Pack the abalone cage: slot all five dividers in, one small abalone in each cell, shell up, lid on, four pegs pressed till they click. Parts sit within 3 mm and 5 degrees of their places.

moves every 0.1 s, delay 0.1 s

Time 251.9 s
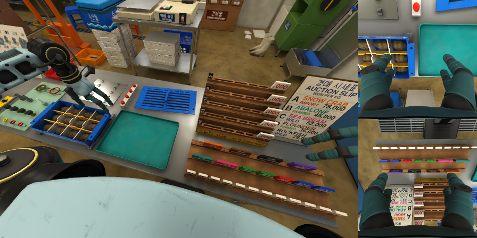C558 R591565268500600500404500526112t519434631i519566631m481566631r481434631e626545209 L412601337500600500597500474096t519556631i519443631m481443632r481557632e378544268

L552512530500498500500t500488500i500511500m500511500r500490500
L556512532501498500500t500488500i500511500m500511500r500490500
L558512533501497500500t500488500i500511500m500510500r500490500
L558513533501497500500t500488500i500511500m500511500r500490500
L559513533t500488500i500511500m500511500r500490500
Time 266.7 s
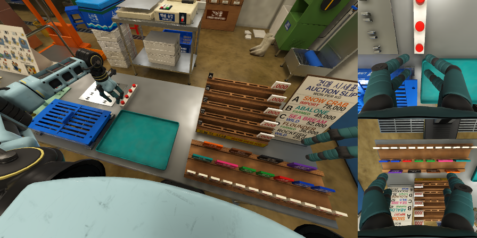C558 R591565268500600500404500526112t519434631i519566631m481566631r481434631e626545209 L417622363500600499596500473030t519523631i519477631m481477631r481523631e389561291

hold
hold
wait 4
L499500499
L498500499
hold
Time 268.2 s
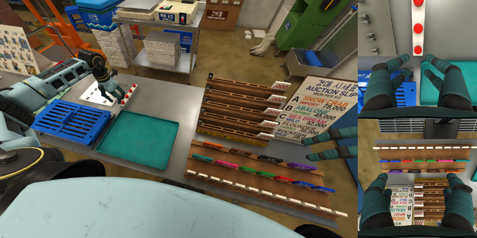C558 R591565268500600500404500526112t519434631i519566631m481566631r481434631e626545209 L417623363500600500596500473030t519523631i519477631m481477631r481523631e389561291

L501521498
L500523498
L500522498
L500520498
L500513499
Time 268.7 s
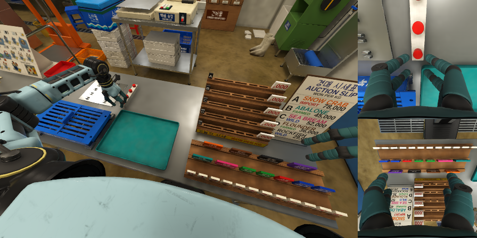C558 R591565268500600500404500526112t519434631i519566631m481566631r481434631e626545209 L417631363500600500596500473030t519523631i519477631m481477631r481523631e390563291

hold
hold
hold
Lt500494500i500505500m500505500r500495500
hold
Lt500494500i500505500m500505500r500495500
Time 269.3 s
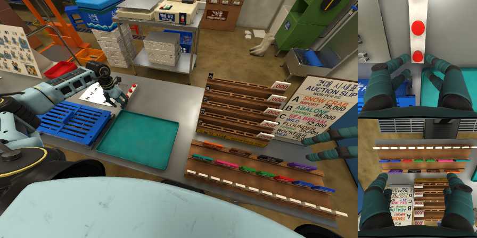C558 R591565268500600500404500526112t519434631i519566631m481566631r481434631e626545209 L417633363500600500596500473028t519522632i519478631m481478631r481522631e390564292

Lt500495500i500505500m500505500r500495500
Li500505500m500505500r500495500
Lt500497499i500502499m500503499r500498499
Lt500494497i500508497m500507497r500494497
Lt500490496i500513495m500511495r500489495
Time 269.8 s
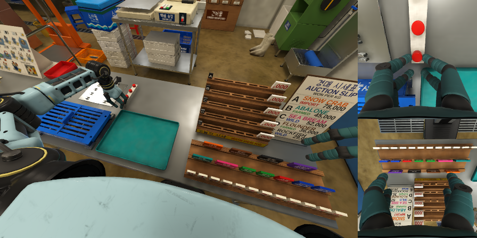C558 R591565268500600500404500526112t519434631i519566631m481566631r481434631e626545209 L417633363500600500596500473017t519516632i519482631m481486631r481515631e390564292

Lt500490496i500515494m500511495r500488495
Lt500490496i500516494m500509496
L500499498m500505498
L500492499
L500483499
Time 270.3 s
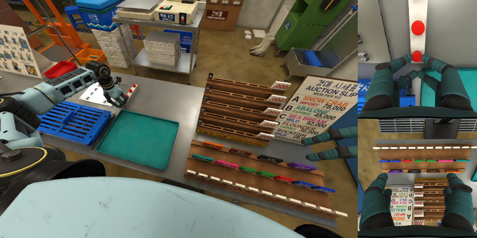C558 R591565268500600500404500526112t519434631i519566631m481566631r481434631e626545209 L417633363500600500596500473015t519514631i519483631m481494627r481506627e390564292

L500470498
L499461494
L492461481
L485467465
L479479451
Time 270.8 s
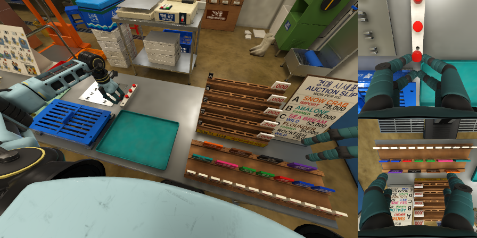C558 R591565268500600500404500526112t519434631i519566631m481566631r481434631e626545209 L416621360500600500596500473015t519514631i519483631m481494627r481506627e385558286

L477490442
L477497443
L480500449
L485501461e493479470
L489502471
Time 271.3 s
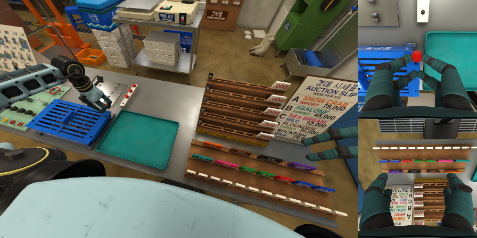C558 R591565268500600500404500526112t519434631i519566631m481566631r481434631e626545209 L407617340500600501596501473015t519514631i519483631m481494627r481506627e378543268

L493502483
hold
L499501496
hold
L500500498
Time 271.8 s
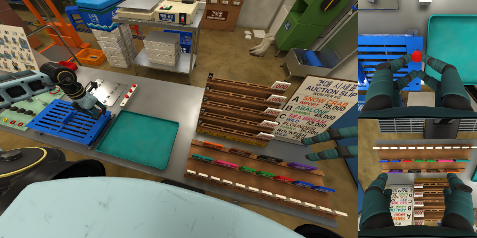C558 R591565268500600500404500526112t519434631i519566631m481566631r481434631e626545209 L405617334500600500596500473015t519514631i519483631m481494627r481506627e377541265

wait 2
L500501498t500486495i500523490m500511495r500489495
L500503498t500482492i500528485m500516491r500484491
L500506498i500529485m500517491r500483491
L500507498i500528486m500515492r500485492
L500508498t500483493i500526487m500514492r500486493
L500508498
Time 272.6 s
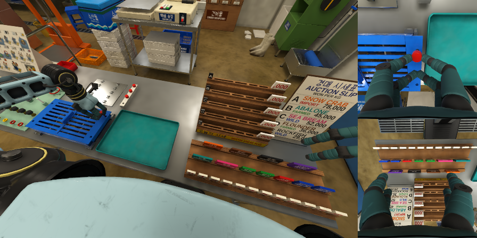C558 R591565268500600500404500526112t519434631i519566631m481566631r481434631e626545209 L405619334500600500596500473014t519514631i519484631m481495627r481506627e377541265

L500507499t500485493i500525488m500513493r500487493
L500507499t500485494i500524489m500512494r500488494
L500507499t500486494i500523489m500511494r500489494
L500507499
L500507499t500487495i500522490m500510495r500490495
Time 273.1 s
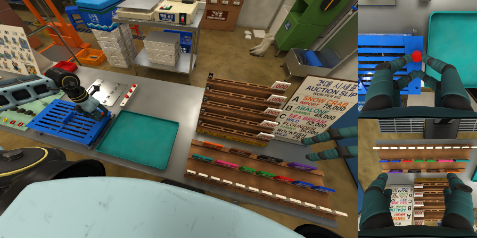C558 R591565268500600500404500526112t519434631i519566631m481566631r481434631e626545209 L405622334500600500596500473014t519514631i519484631m481495627r481506627e377542266

L500509499
L500509499
L500509498
L500510498
L500510498
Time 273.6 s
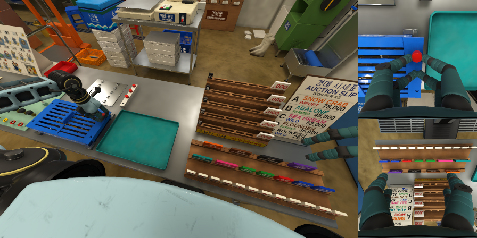C558 R591565268500600500404500526112t519434631i519566631m481566631r481434631e626545209 L405624334500600501596500473014t519514631i519484630m481494627r481506627e377543267

hold
hold
hold
L499502498
L499499498t500490496i500517493m500508496r500492496
Lt500496499i500506498m500503499r500497499
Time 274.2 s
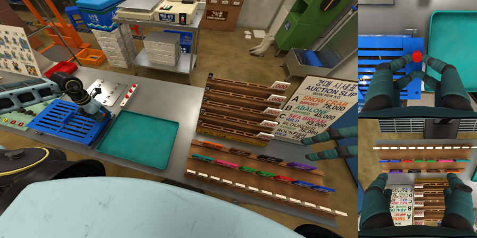C558 R591565268500600500404500526112t519434631i519566631m481566631r481434631e626545209 L405625334500600501596500473014t519514631i519484630m481494627r481506627e377543267

L500499498t500501500i500499500m500499500r500501500
Lt500503500i500497500m500497500r500503500
Lt500505500i500495500m500495500r500505500
Lt500507500i500493500m500490502r500510502
Lt500505500i500495500m500489502r500511502
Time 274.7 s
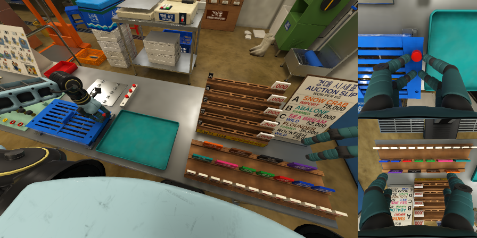C558 R591565268500600500404500526112t519434631i519566631m481566631r481434631e626545209 L405625334500600500596500473022t519518631i519479631m481490628r481510628e377543266

Li500500501m500490502r500509502
L500499499r500506502
L500492500i500502500m500496501r500504501
L501484504t500501500i500499500m500497501r500504501
L506481517i500499500
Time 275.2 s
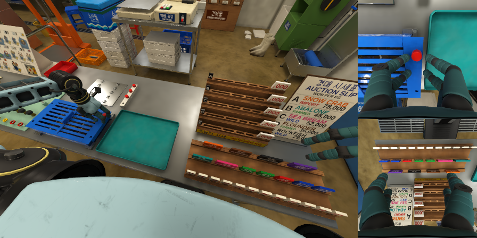C558 R591565268500600500404500526112t519434631i519566631m481566631r481434631e626545209 L405623334500600500596500473028t519522631i519478631m481479630r481521631e377542266

L512484532
L518492548m500499500
L521498558
L524503564
L525504564
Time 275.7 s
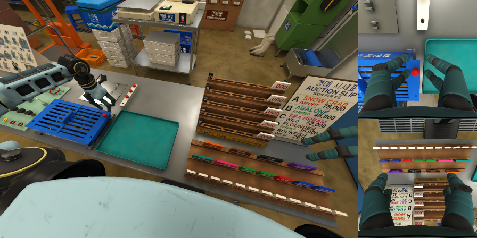C558 R591565268500600500404500526112t519434631i519566631m481566631r481434631e626545209 L412619353501600499596499473030t519523631i519477631m481477631r481523631e383555282

L524504560
L521504553e541521549
L516506539
L510508526
L505507513
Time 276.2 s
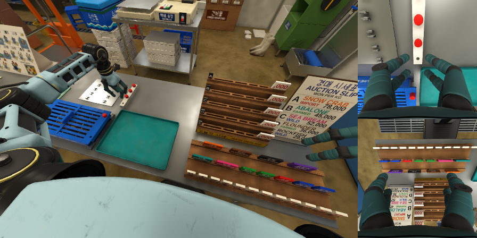C558 R591565268500600500404500526112t519434631i519566631m481566631r481434631e626545209 L420621373501600499596499473030t519523631i519477631m481477631r481523631e397563300

L502504505
hold
hold
hold
L500507500
L500515500
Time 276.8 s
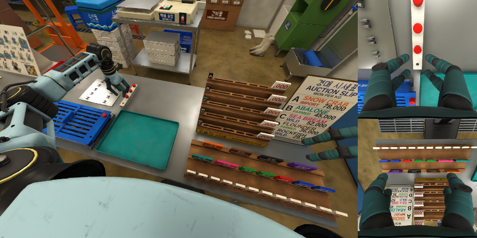C558 R591565268500600500404500526112t519434631i519566631m481566631r481434631e626545209 L420622375500600500596500473030t519523631i519477631m481477631r481523631e398564301

L501521500
L501523500
L501522500
L500519499
L500513498
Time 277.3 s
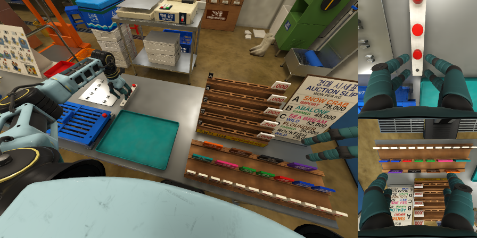C558 R591565268500600500404500526112t519434631i519566631m481566631r481434631e626545209 L420631376500600500596500473030t519523631i519477631m481477631r481523631e400567302

L500507498
hold
hold
hold
Lt500495500i500505500m500504500r500495500
hold
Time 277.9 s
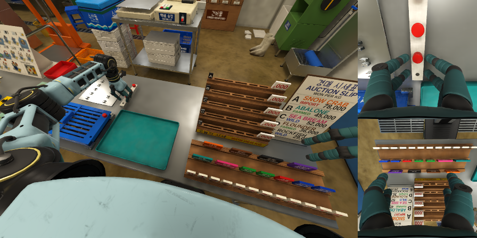C558 R591565268500600500404500526112t519434631i519566631m481566631r481434631e626545209 L420633376500600500596500473030t519523631i519477631m481477631r481523631e400568302

Lt500495500i500505500m500504500
Lt500495500i500505500m500504500r500495500
Lt500495500i500505500m500504500r500495500
Lm500504500
Lt500498499i500504498m500502499r500498499
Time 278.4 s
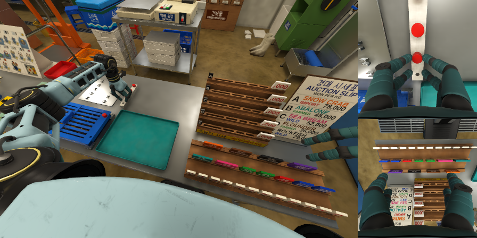C558 R591565268500600500404500526112t519434631i519566631m481566631r481434631e626545209 L421633376500600500596500473017t519516631i519483632m481484631r481515631e400568302

Lt500495497i500510496m500506497r500494497
L500495499t500491496i500515493m500511495r500489495
L500487498i500515494m500511496r500489495
L499473497t500491497i500515494r500492497
L498459495
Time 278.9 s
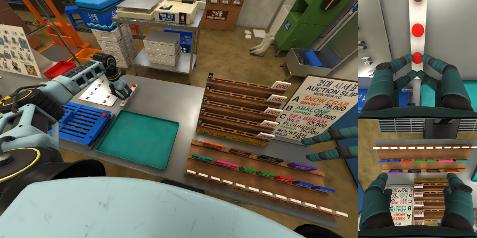C558 R591565268500600500404500526112t519434631i519566631m481566631r481434631e626545209 L421630376500600500596500473014t519515630i519484631m481493627r481506627e399566301

L494457483
L489464464
L483478445
L479489434
L477496429
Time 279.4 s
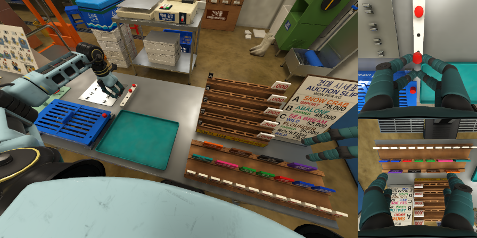C558 R591565268500600500404500526112t519434631i519566631m481566631r481434631e626545209 L416617362500600501596501473014t519515630i519484631m481493627r481506627e387558289

L477499427
L477500427
L477500426499499499500
L477501426
L477501426e500457441
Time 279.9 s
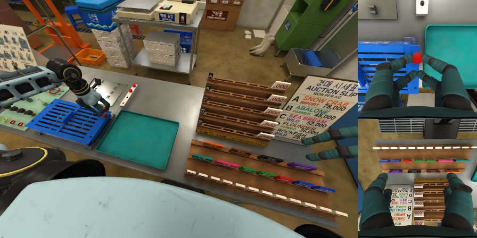C558 R591565268500600500404500526112t519434631i519566631m481566631r481434631e626545209 L407617336499600502596501473014t519515630i519484631m481493627r481506627e378544268

L479501430e505464443
L480501436
L484501446
L488502459
L492502473
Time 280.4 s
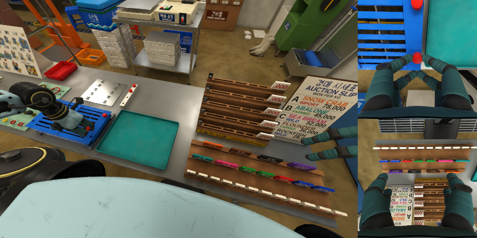C558 R591565268500600500404500526112t519434631i519566631m481566631r481434631e626545209 L398617309500600501597500474014t519515630i519484631m481493627r481506627e381526242

hold
L497501493
L499500497499500500500
L499500498
hold
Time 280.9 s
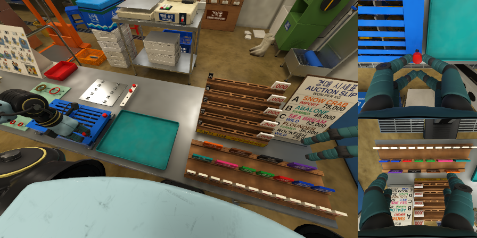C558 R591565268500600500404500526112t519434631i519566631m481566631r481434631e626545209 L397617305500600500597500474014t519515630i519484631m481493627r481506627e382525239

hold
L500502499t500489496i500517493m500506497r500494497
L500504499
L499506500i500518493
L499507500m500506497r500494497
L499507500
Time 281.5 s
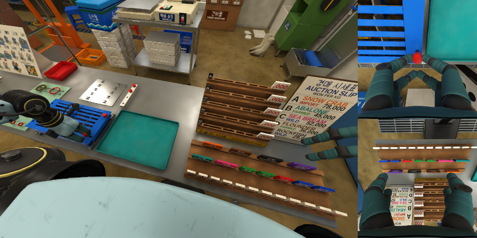C558 R591565268500600500404500526112t519434631i519566631m481566631r481434631e626545209 L397619306500600500597500474014t519515630i519485631m481493627r481506627e381525240

L500507499
L500507499
L500508499
L500508499
L500508499
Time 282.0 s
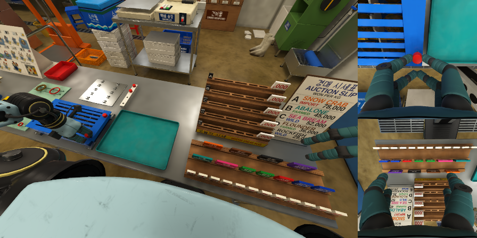C558 R591565268500600500404500526112t519434631i519566631m481566631r481434631e626545209 L397622306500600500596500474014t519515630i519485631m481493627r481506627e381526242

L500508498
L499509498
L499509499
L499509499
L499510498
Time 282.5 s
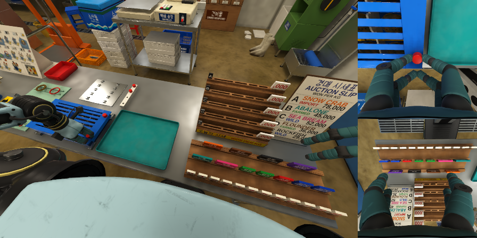C558 R591565268500600500404500526112t519434631i519566631m481566631r481434631e625545209 L397624306500600501597500474014t519515630i519485631m481493627r481506627e380526243

L499511498
hold
hold
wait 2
L499503497
L499500497t500492497i500513495m500505498r500495498
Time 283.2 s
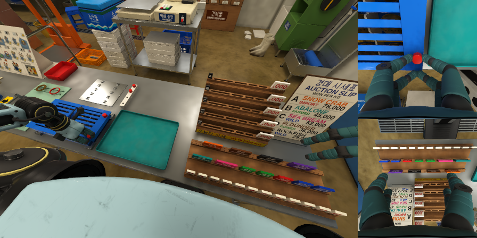C558 R591565268500600500404500526112t519434631i519566631m481566631r481434631e625545209 L396625306500600501597500474014t519515630i519485631m481493627r481506627e380527244

Lt500497499i500505498m500502499r500498499
L499500498t500501500i500499500m500499500r500501500
Lt500503500i500497500m500497500r500503500
Lt500505500i500495500m500495500r500505500
hold
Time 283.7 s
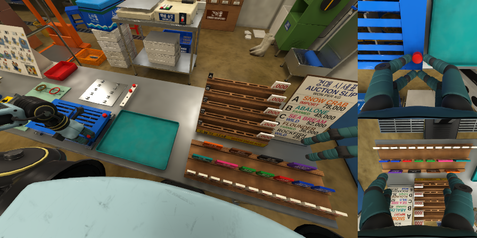C558 R591565268500600500404500526112t519434631i519566631m481566631r481434631e626545209 L397625306500600500597500474021t519518630i519481631m481491627r481508627e380527244

Lt500502500i500498500m500495501r500506501
Lt500501500i500499500m500493502r500508502
L500499499m500492503r500509503
L500494498t500501501m500493503
L500488498t500502501i500498501m500494502r500506502
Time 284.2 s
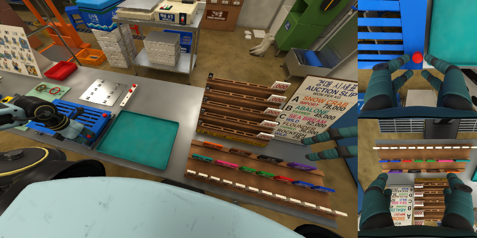C558 R591565268500600500404500526112t519434631i519566631m481566631r481434631e626545209 L397625306500600500597500474026t519521631i519479631m481482630r481518630e380526243

L500480499i500498500m500496501r500504501
L500475499
L500476499i500499500m500498500r500502500
L500481499e501500493
L500488499
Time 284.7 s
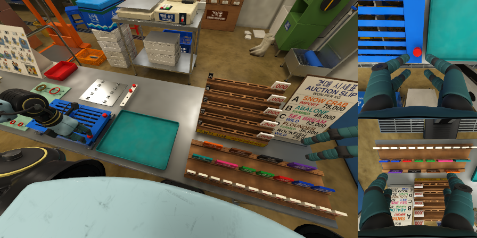C558 R591565268500600500404500526112t519434631i519566631m481566631r481434631e626545209 L397616306500600500597500474029t519523631i519477631m481477631r481523631e382524239

hold
hold
hold
hold
B502504500
B510514500
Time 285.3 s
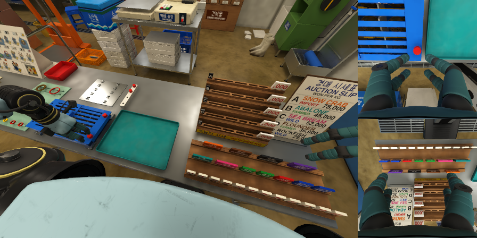C558 R591565268500600500404500526112t519434631i519566631m481566631r481434631e625545210 L397614306500600500597500474029t519523631i519477631m481477631r481523631e382524238

B519526500
L496504503 B525536500
B528539499
B526536499
B519527500
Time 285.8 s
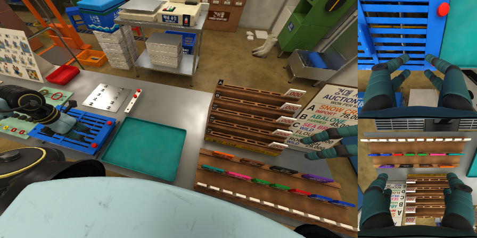C558 R591565268500600499404500526112t519434631i519566631m481566631r481434631e626545209 L397615306500600500597500474029t519523631i519477631m481477631r481523631e382525238

B509513500
hold
hold
hold
hold
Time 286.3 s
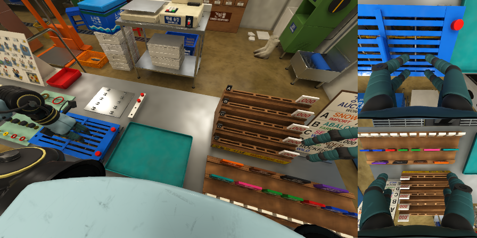C557 R591565268500600500404500526112t519434631i519566631m481566631r481434631e625545210 L396614306500600500597500474029t519523631i519477631m481477631r481523631e382524239

hold
hold
hold
hold
hold
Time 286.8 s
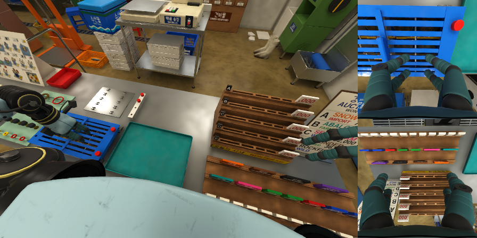C558 R591565268500600500404500526112t519434631i519566631m481566631r481434631e626545209 L397615306500600500597500474029t519523631i519477631m481477631r481523631e382524238

hold
L504501505
L510501512
L517501524
L523502533
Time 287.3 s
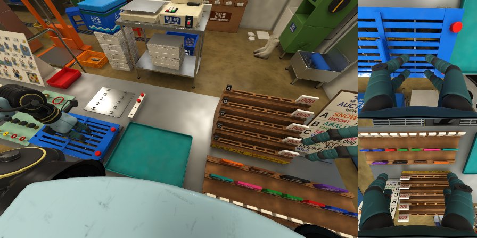C558 R591565268500600500404500526112t519434631i519566631m481566631r481434631e626545209 L399615308500600500597500474029t519523631i519477631m481477631r481523631e381526242

L529502542
L534503548
L537503552
L539503554
L539503555
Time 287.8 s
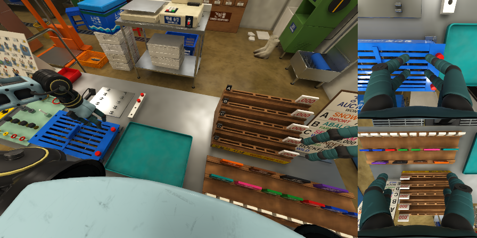C558 R591565268500600500404500526112t519434631i519566631m481566631r481434631e626545209 L411616327500600499596500474029t519523631i519477631m481477631r481523631e377539264

L539503555
L539503554
L539503554
L539502554e536540557
L538503552
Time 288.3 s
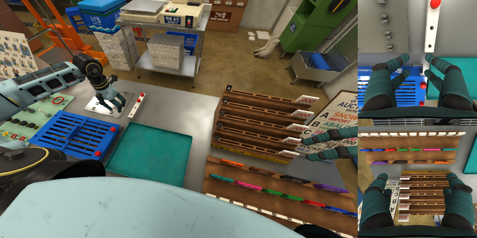C558 R591565268500600500404500526112t519434631i519566631m481566631r481434631e626545209 L427617349501600499597499474029t519523631i519477631m481477631r481523631e386559287

L534505547
L529508539
L519512527
L511515515
L504512506
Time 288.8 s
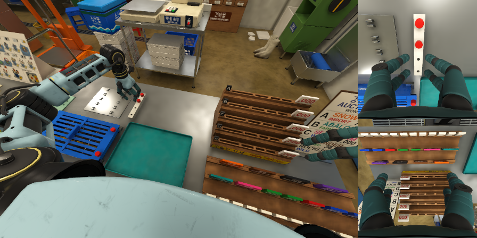C558 R591565268500600500404500526112t519434631i519566631m481566631r481434631e625545208 L439620365501600499597499474029t519523631i519477631m481477631r481523631e398566300

hold
hold
hold
hold
L499507499
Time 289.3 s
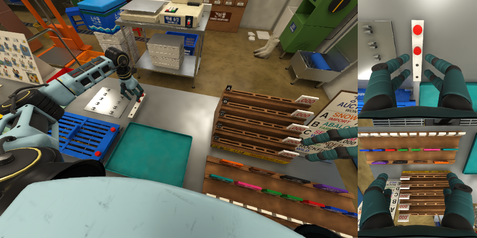C558 R591565268500600500404500526112t519434631i519566631m481566631r481434631e626545209 L440623367500600500597500474029t519523631i519477631m481477631r481523631e399567301

L499515499
L499521499
L499523499
L500522498
L500519498
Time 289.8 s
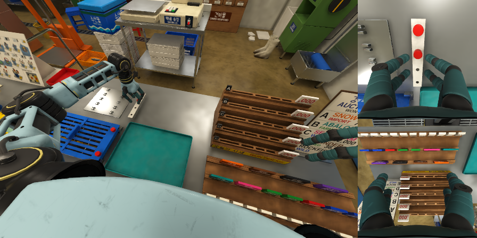C558 R591565268500600500404500526112t519434631i519566631m481566631r481434631e626545209 L440631367500600500596500474029t519523631i519477631m481477631r481523631e400570301

L500513498
hold
hold
hold
L499500499
Lt500494500i500505500m500510500r500491500
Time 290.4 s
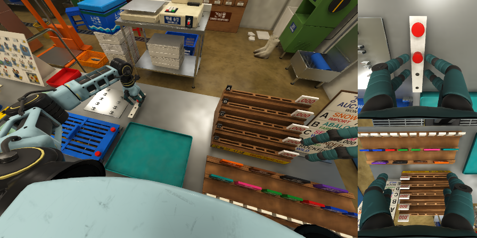C558 R591565268500600500404500526112t519434631i519566631m481566631r481434631e626545209 L440634367500600500597500474029t519523631i519477631m481477631r481523631e400571301

hold
Lt500494500i500505500m500505500r500496500
Lt500495500i500505500m500503500r500496500
Lt500499500i500505500
Lt500497499i500504499m500504499r500496499
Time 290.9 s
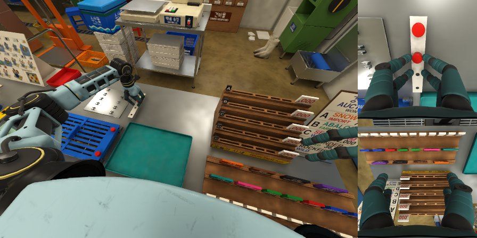C558 R591565268500600500404500526112t519434631i519566631m481566631r481434631e626545209 L440634367500600500597500474017t519516632i519483631m481485631r481515631e400571301

Lt500494497i500508497m500509497r500492497
Lt500490496i500512495m500512495r500489495
Li500512495
Lt500490497i500514495m500507497r500493497
L500495499m500506498
